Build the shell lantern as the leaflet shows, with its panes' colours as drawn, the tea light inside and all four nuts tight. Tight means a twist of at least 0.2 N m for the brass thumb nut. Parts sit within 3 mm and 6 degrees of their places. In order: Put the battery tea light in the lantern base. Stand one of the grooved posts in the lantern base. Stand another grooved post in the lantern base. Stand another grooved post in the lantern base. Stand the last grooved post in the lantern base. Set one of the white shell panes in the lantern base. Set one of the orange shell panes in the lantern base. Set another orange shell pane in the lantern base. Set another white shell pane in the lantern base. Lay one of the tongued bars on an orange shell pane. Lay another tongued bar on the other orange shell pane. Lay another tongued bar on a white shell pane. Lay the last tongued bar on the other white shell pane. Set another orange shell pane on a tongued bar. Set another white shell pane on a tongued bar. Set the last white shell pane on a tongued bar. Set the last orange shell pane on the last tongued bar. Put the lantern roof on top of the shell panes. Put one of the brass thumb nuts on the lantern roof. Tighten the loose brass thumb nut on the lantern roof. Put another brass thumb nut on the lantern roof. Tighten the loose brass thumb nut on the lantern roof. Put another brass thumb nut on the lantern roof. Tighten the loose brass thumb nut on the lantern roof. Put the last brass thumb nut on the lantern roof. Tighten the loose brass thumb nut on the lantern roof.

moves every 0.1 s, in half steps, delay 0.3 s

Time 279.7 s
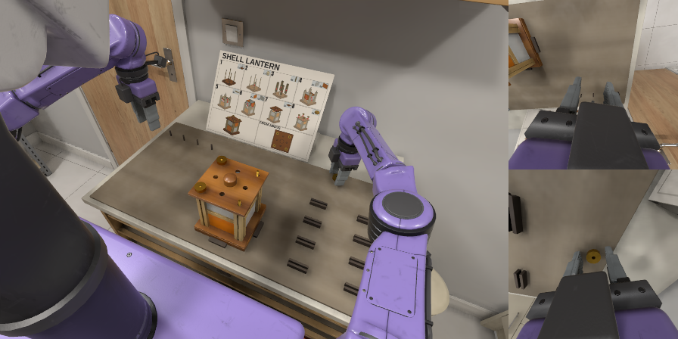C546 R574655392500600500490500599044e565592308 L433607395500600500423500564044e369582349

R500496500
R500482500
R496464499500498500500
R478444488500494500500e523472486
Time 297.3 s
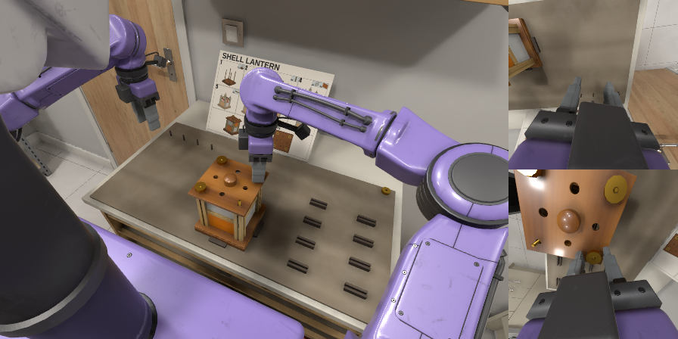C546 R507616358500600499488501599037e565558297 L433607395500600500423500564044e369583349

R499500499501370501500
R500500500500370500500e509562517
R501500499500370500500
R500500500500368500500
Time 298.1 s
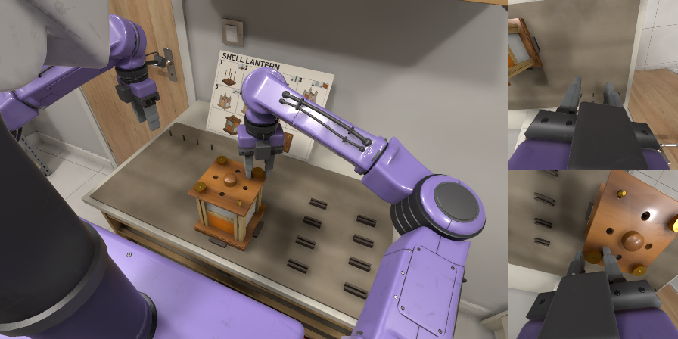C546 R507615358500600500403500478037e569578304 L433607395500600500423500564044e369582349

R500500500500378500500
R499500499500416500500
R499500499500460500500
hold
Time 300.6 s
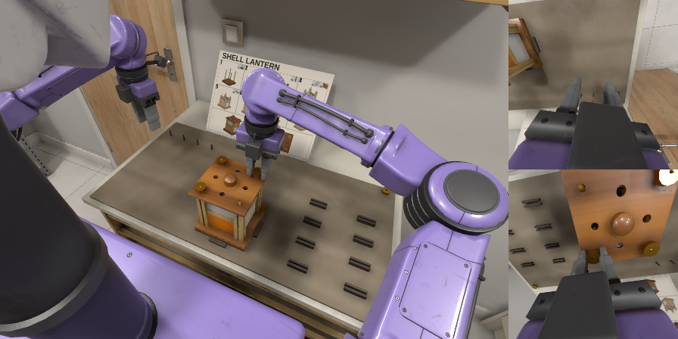C546 R507616358500600500412500547026e568567300 L433607395500600500423500564044e369582349

R500496500500630500500e474450481
R500496500500630500500
R500496500500632500500e467450480
R500498500500632500500
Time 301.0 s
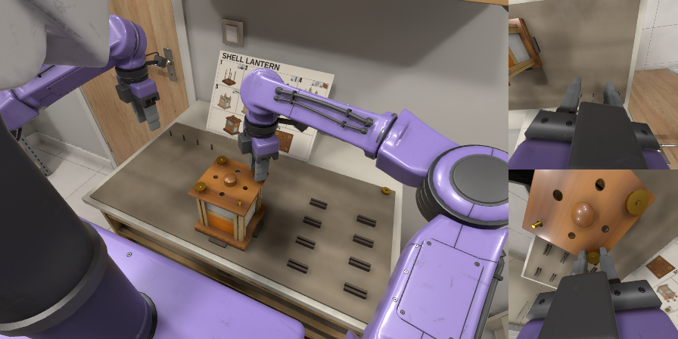C546 R507616358500600500476500597026e565557297 L433607395500600500423500564044e369582349

R500498500500632500500
R500498500500630500500e454454480
R499498501500630500500
R499498501500630500500e450462481
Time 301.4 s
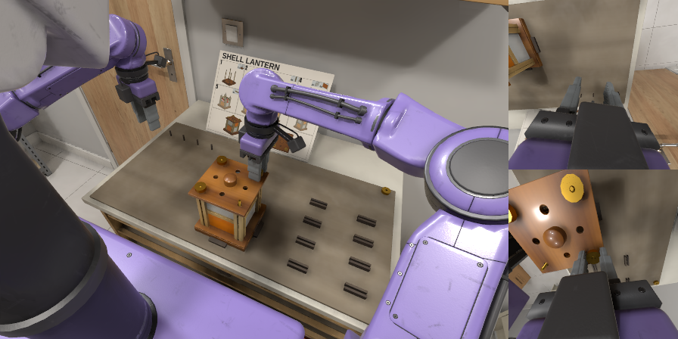C546 R507616357500600500556500583026e559547293 L433607395500600500423500564044e369582349

R499498501500630500500
R500498500500630500500
R500498500500630500500e438470479
R500498500500632500500
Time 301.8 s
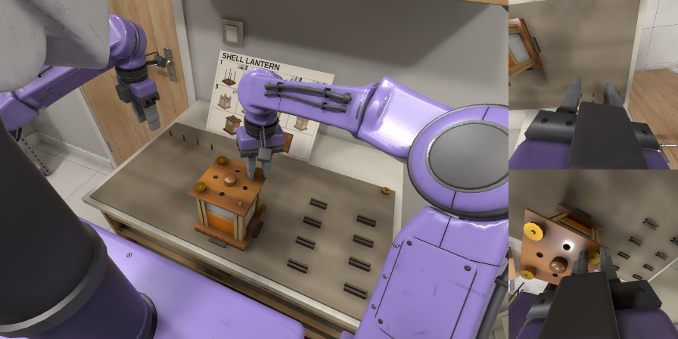C546 R507616357500600500599500514026e550539289 L433607395500600500423500564044e369582349

R500498500500632500500
R500496500500630500500e435480482
R500496500501630499500e450488487
R500496500500622497500e470494492
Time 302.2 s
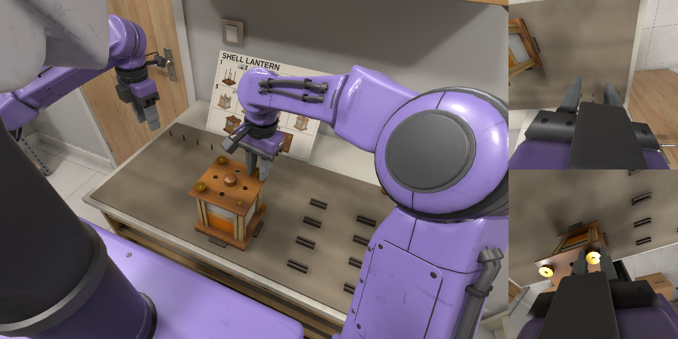C546 R507616357499600500577500436026e539533285 L433607395500600500423500564044e369583349

R500496500499584499500
R501496499500540500500
hold
R501496499500502500500
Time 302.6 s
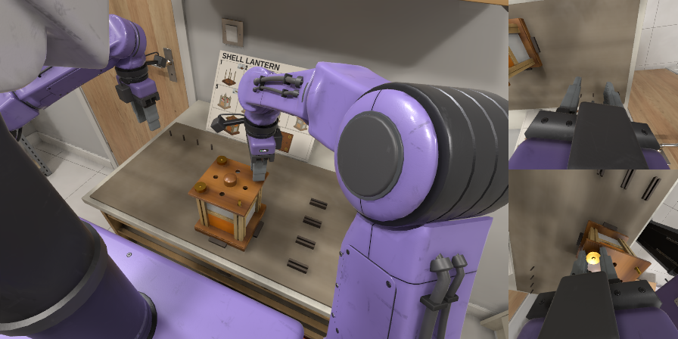C546 R507616358500600500505500400026e530531282 L433607395500600500423500564044e369582349

hold
R500496500500500500515
R500496500500500500511
hold
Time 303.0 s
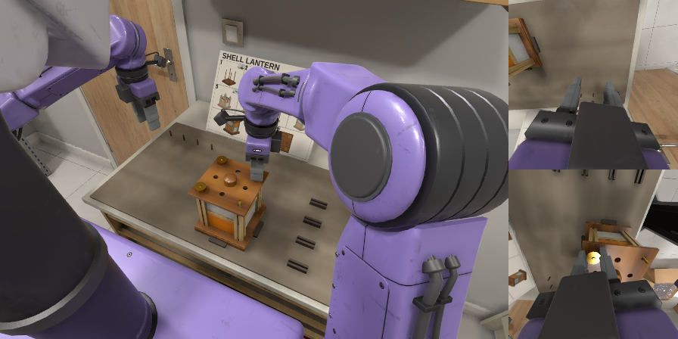C546 R507616358500600500487500401026e529531282 L433607395500600500423500564044e369582349

hold
R500500500500492500500
R501500499500454500506
R501500499500410500500e550510513
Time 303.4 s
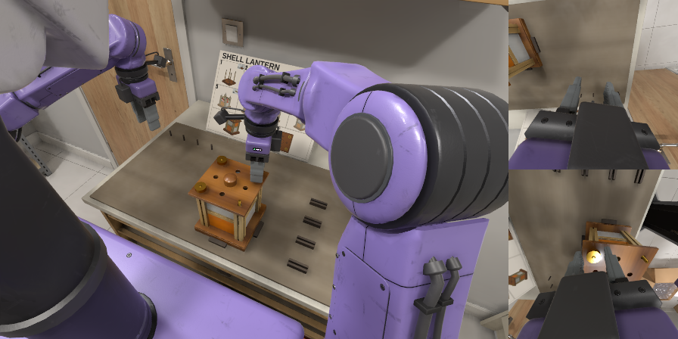C546 R507615358500600501487501401041e529531282 L433607395500600500423500564044e369582349

R501502499500380500500
R500502500500370500500
R500500500500368500500e566526522
R500500500500370500500
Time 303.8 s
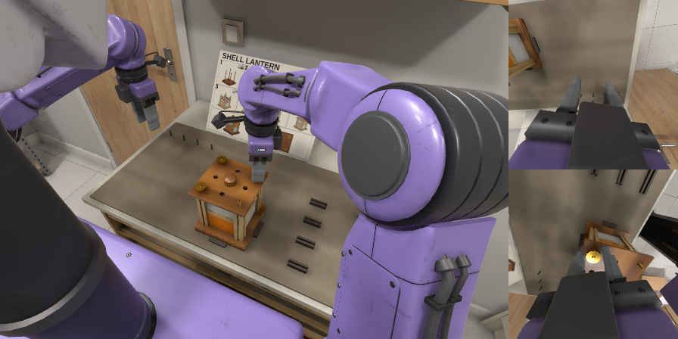C546 R507615358500600501512501401037e533531283 L433607395500600500423500564044e369582349

R500500500500370500500e563536522
R501500499500370500500
R501500499500370500500e555542523
R500502500500370500500
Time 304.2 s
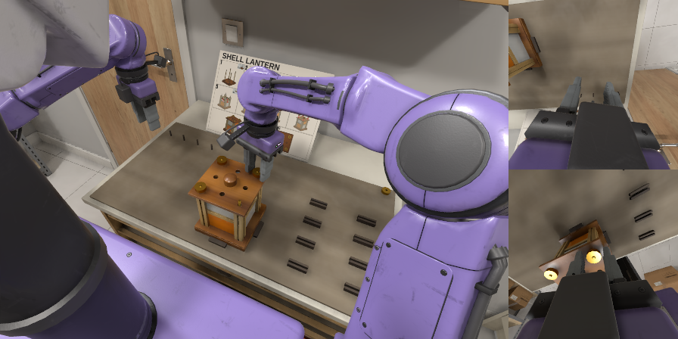C546 R507615357499600500582501443037e545536287 L433607395500600500423500564044e369582349

R500502500500370500500e546548523
R500500500500370500500
R500500500500370500500e539550522
R501500499500370500500
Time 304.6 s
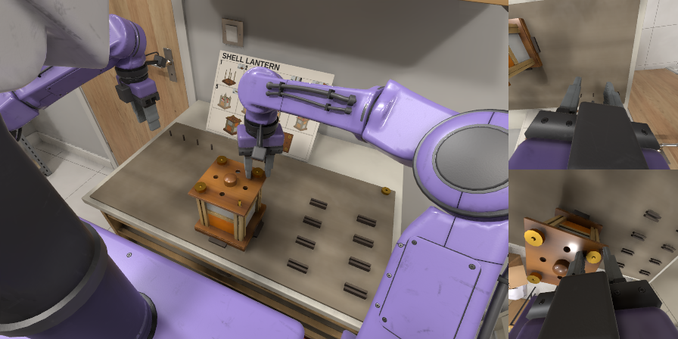C546 R507615357499600500597501522037e555543291 L433607395500600500423500564044e369582349

R500500500500370500500e531552523
R500500500500370500500
R499500501500368500500e524556522
R500502500500368500500
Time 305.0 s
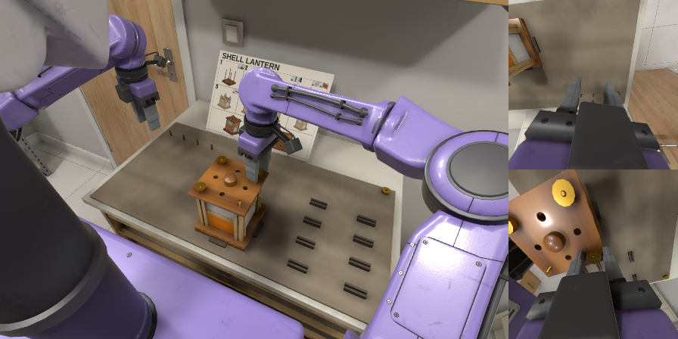C546 R507615357500600499549501587037e562552295 L433607395500600500423500564044e369582349

R500502500500370500500e518556519
R501500499500370500500
R500500500500370500500e511556518
R500500500500370500500
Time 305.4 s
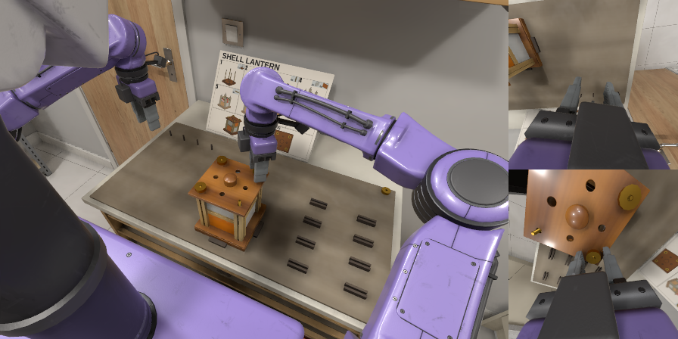C546 R507615358500600499467501594037e567562299 L433607395500600500423500564044e369582349

R500500500500370500500e505560518
R499500499500370500500
R499500499500370500500
R500502500500370500500e494556516
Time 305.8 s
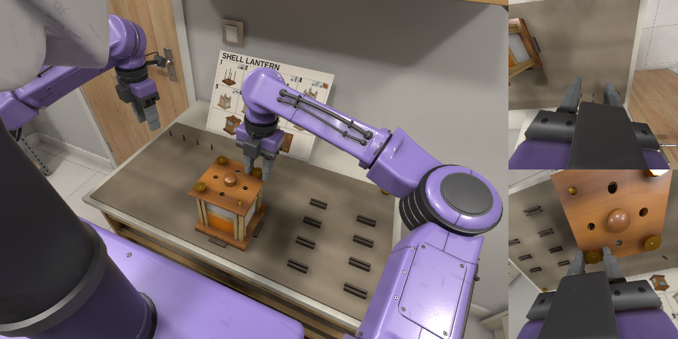C546 R507615358500600499408501539037e569572302 L433607395500600500423500564044e369582349

R500500500500368500500
R500502500500368500500
R500500500500370500500
R499502499500378500500
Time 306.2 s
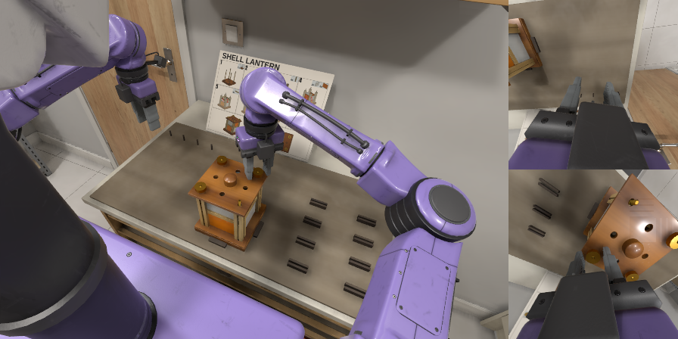C546 R507615358501600500409501458037e569582305 L433607395500600500423500564044e369582349

R499500499500416500500
R500500500500460500500
hold
R500500500500500500463
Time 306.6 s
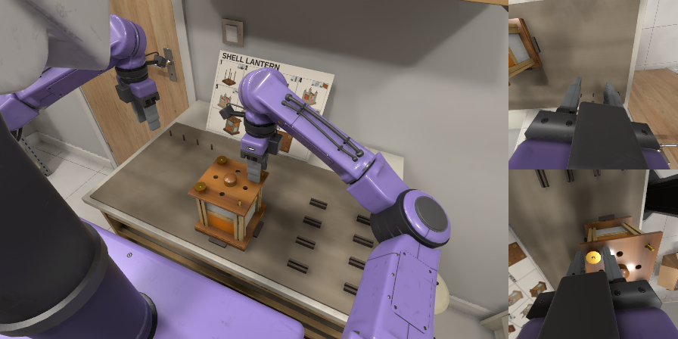C546 R507616358500600500470500405037e567591307 L433607395500600500423500564044e369583349

hold
hold
hold
R500500500500508500500
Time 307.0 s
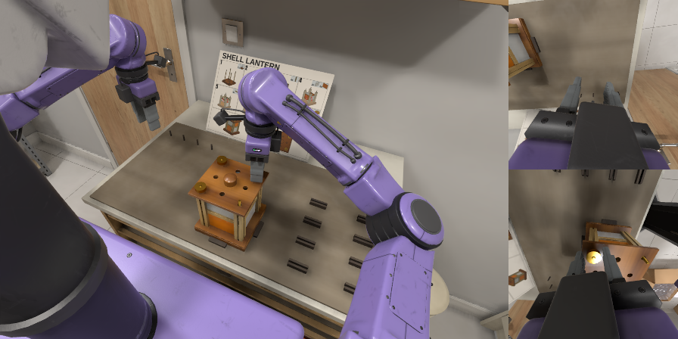C546 R507616358500600501487501401026e566592308 L433607395500600500423500564044e369583349

R500500500500546500500
R501500499500590500500
R501500499500620500500
R501498499500630500500e511440485
R501498499500632500500
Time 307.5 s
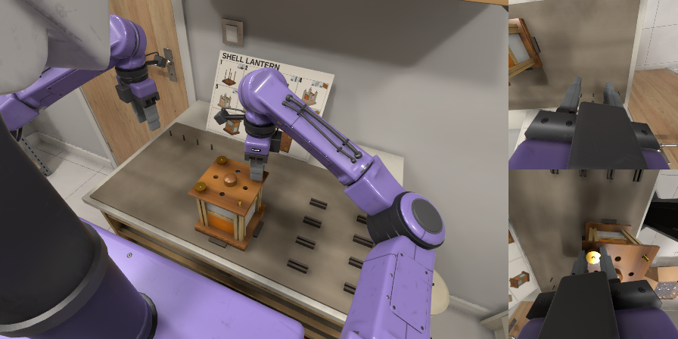C546 R507616358500600501478501402026e567591307 L433607395500600500423500564044e369583349

R501498499500632500500e506446484
R501498499500632500500
R501498499500632500500
R500498497499632501500e494442483
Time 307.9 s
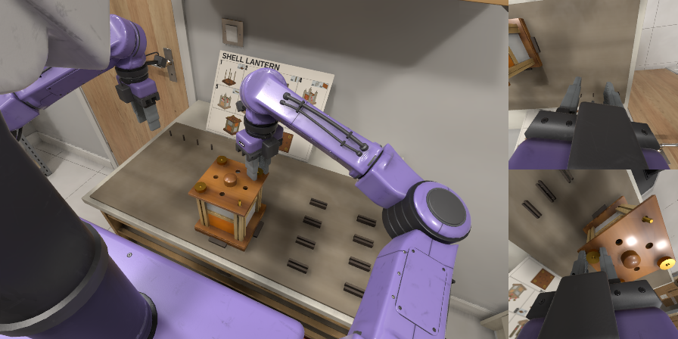C546 R507616358500600501415501447026e569581305 L433607395500600500423500564044e369583349

R500498497499632501500
R500498497500632500500e489448482
R500498497500630500500
R500498497500630500500e484448482
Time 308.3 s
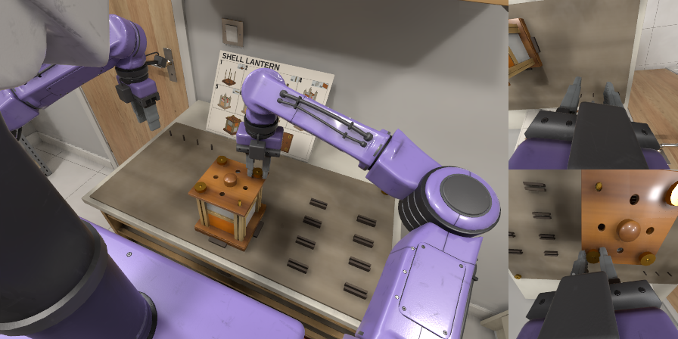C546 R507616358501600500404501528026e569570302 L433607395500600500423500564044e369582349

R499498499500630500500
R499498499500632500500e475448480
R499498499500632500500
R499498499500630500500e471450479
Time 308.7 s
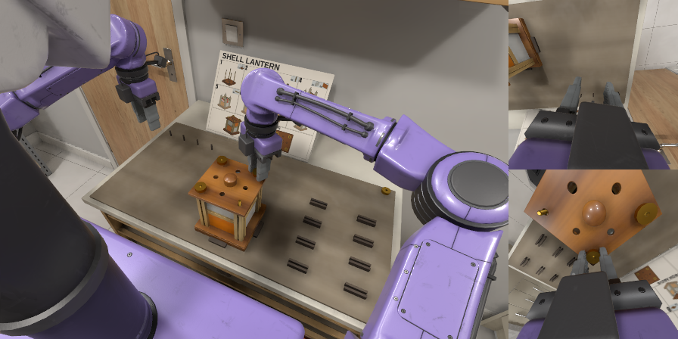C546 R507616358500600500456500590026e567561298 L433607395500600500423500564044e369582349

R499498499500630500500
R499498499500630500500e462452479
R499498499500632500500
R499498499500632500500
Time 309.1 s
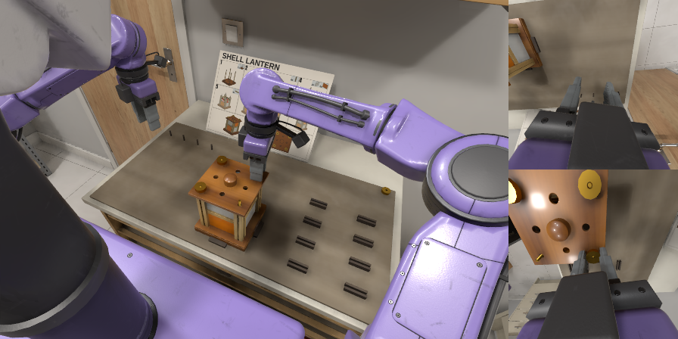C546 R507616357500600500538500593026e562551294 L433607395500600500423500564044e369582349

R499498499500630500500e449458478
R500496500500630500500
R500496500500630500500
R500498500500630500500e441468482
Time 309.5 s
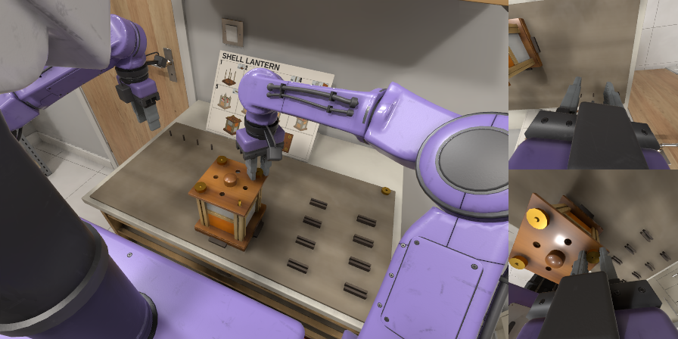C546 R507616357500600500594500534026e554542290 L433607395500600500423500564044e369582349

R500498500500630500500
R500498500500630500500
R500498500500632500500e434480480
R500498500500632497500e441486484
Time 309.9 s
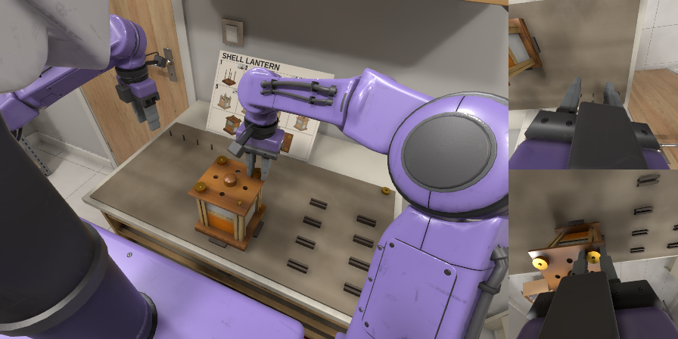C546 R507616357499600500588501453026e544535286 L433607395500600500423500564044e369582349

R501496501500624497500e458492489
R500496500499584499500
R501496499500540500500
hold
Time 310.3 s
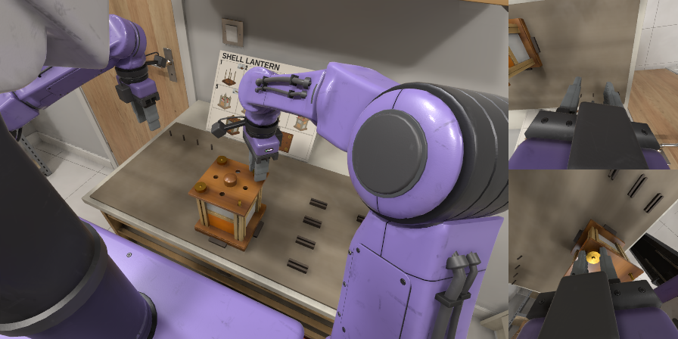C546 R507616358499600500524501403026e532531283 L433607395500600500423500564044e369582349

hold
hold
hold
R501496499500500500514
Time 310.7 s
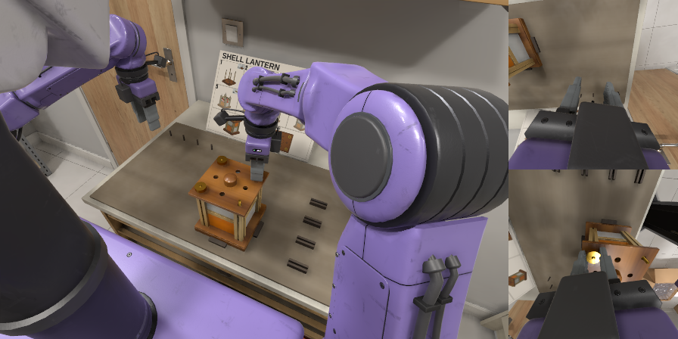C546 R507616358500600500486500401026e529531282 L433607395500600500423500564044e369582349

R501496499500500500511
hold
hold
R500502500500492500500
R500502500500456500500
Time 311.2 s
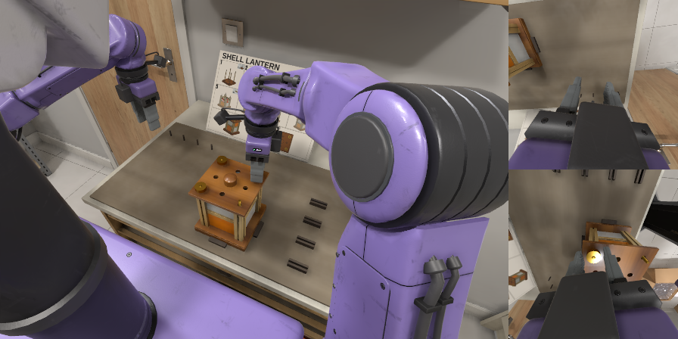C546 R507615358500600501486501401037e529530282 L433607395500600500423500564044e369582349

R500502500500414500500
R501500499500388500500e560516517
R501500499500378500500
R501500499500378500500
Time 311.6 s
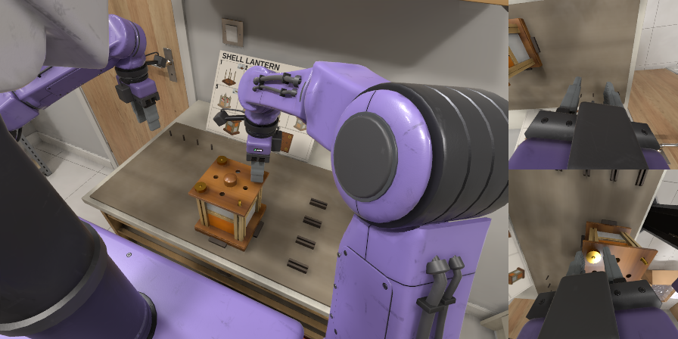C546 R507615358500600501495501400037e530531282 L433607395500600500423500564044e369582349

R500500500500378500500e559526521
R499500499500378500500
R499498499500378500500e558536523
R500500500500378500500
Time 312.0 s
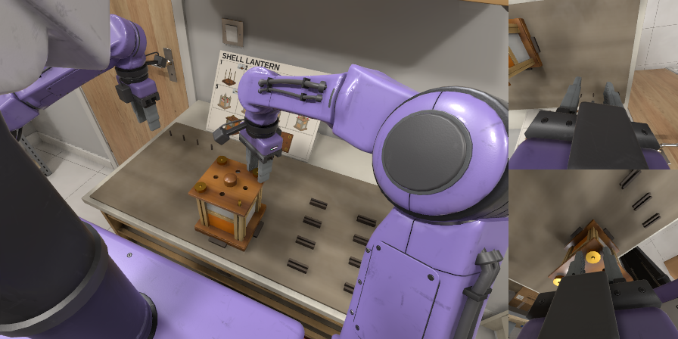C546 R507616357500600500564501423037e541534285 L433607395500600500423500564044e369583349

R501500501500378500500
R501500501500378500500e544542523
R500500500500378500500
R500500500500378500500e539546522
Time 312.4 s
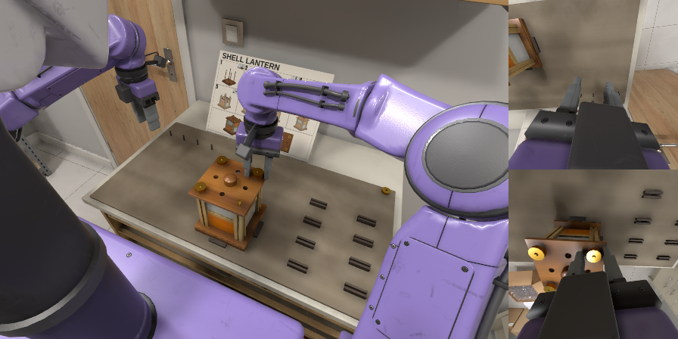C546 R507615357499600500600501491037e552540289 L433607395500600500423500564044e369583349

R500500500500378500500
R500500500500378500500e532550521
R500502500500378500500
R500502500500378500500e526552521
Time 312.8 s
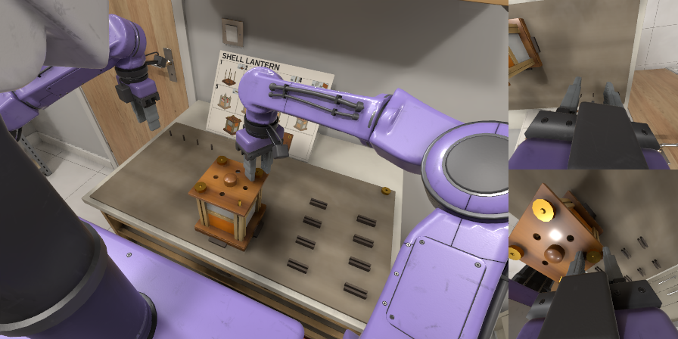C546 R507615357499600500577501564037e559548293 L433607395500600500423500564044e369582349

R500500500500378500500
R500500500500378500500e521552519
R500500500500384500500
R500500500500422500500
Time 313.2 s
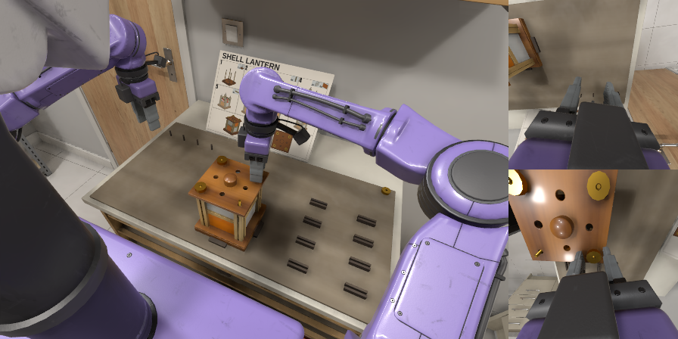C546 R507615358500600499509501600037e565557297 L433607395500600500423500564044e369582349

R500500500500462500500
hold
R499500499500500500464
hold
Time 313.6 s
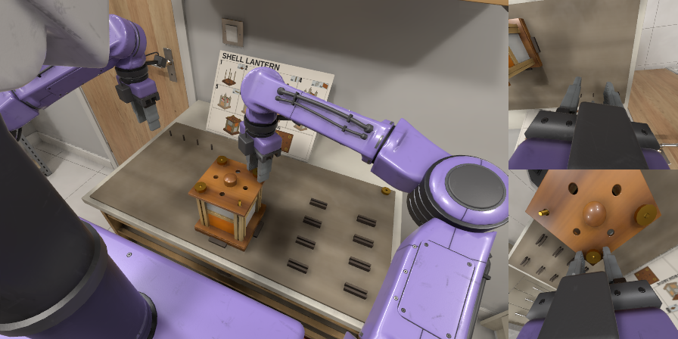C546 R507615358500600499443501582037e568565300 L433607395500600500423500564044e369582349

hold
hold
R500500500501506501500
R500500500500544500500e498486493
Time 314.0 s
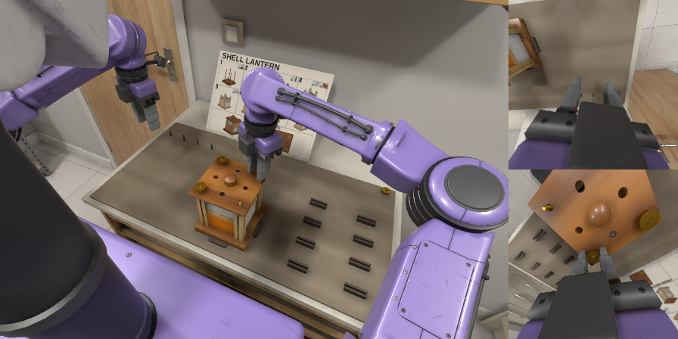C546 R507615358500600499439501579026e568565300 L433607395500600500423500564044e369582349

R500500500500586500500
R500500500500616500500e486454482
R500500500501624499500
R500500500501626499500e478450480
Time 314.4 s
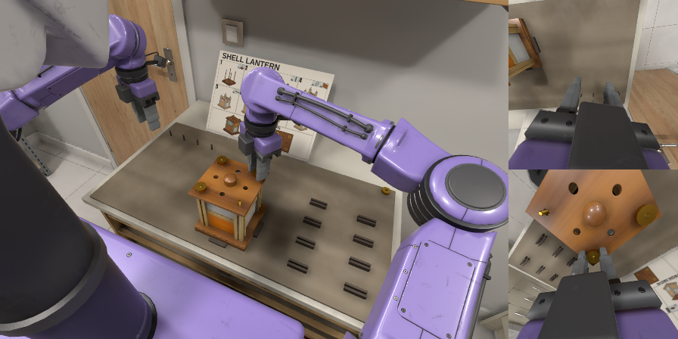C546 R507615358500600499453501588026e567564300 L433607395500600500423500564044e369582349

R500500500501624499500
R500500497500624500500e472454480
R500500497500626500500
R501500499500626500500e465454479
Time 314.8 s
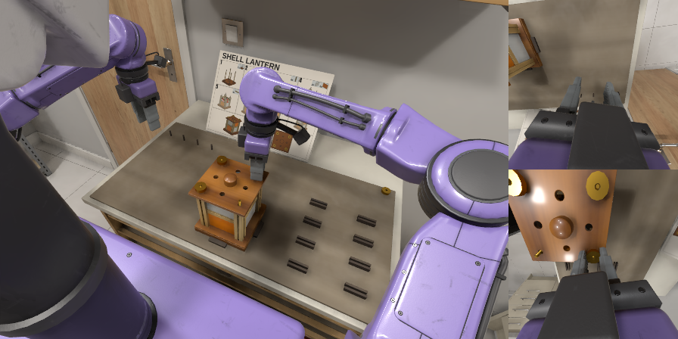C546 R507615358500600499529501596026e564555296 L433607395500600500423500564044e369582349

R501500499500626500500
R501500499499624499500e458458481
R500500497499624499500
R500500497499626499500e450462481
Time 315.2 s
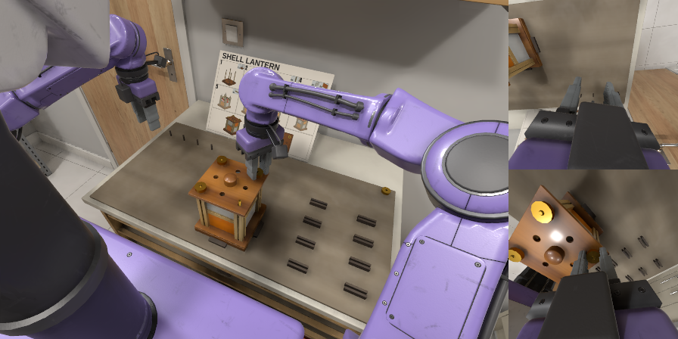C546 R507615358499600500589501546026e558546292 L433607395500600500423500564044e369582349

R500500497500620500500
R499500499500582500500
R499500499500542500500
hold
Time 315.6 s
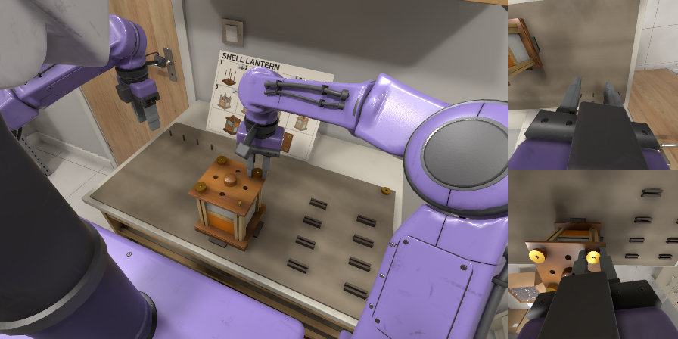C546 R507616358499600500595501469026e550539289 L433607395500600500423500564044e369582349

hold
hold
R501500501500536500500
R501500501500564500500
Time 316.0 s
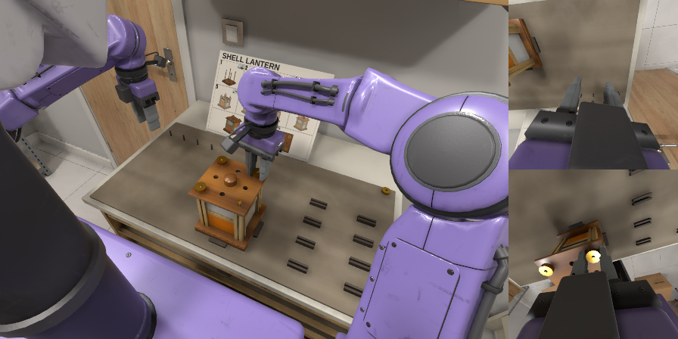C546 R507616357499600500583501445026e545536287 L433607395500600500423500564044e369582349

R501500501500558500500e473488491
R501500499500530497500
hold
hold
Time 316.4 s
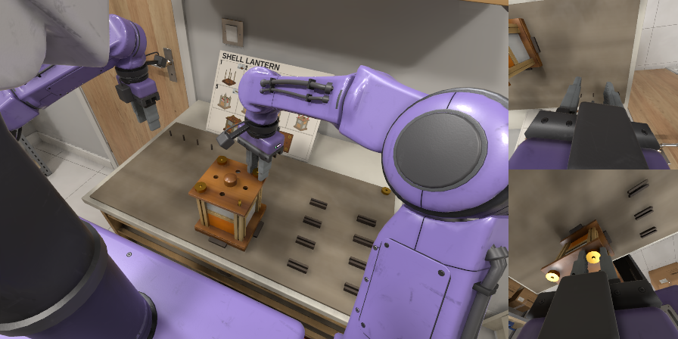C546 R507616358499600500568501426025e543534286 L433607395500600500423500564044e369582349

hold
R500500500500528500500
R500498500500552500500
R500498500500550500500
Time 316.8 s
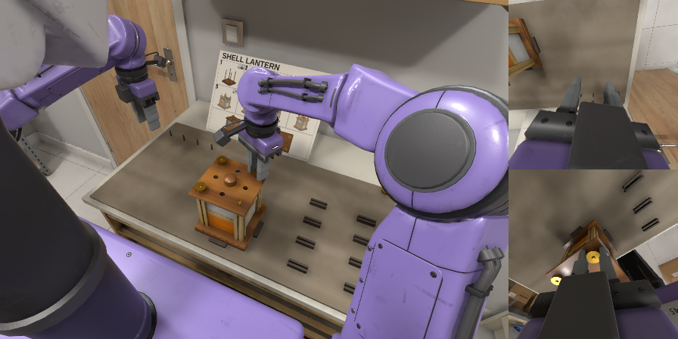C546 R507616358500600500562500421024e541534285 L433607395500600500423500564044e369582349

hold
hold
hold
hold
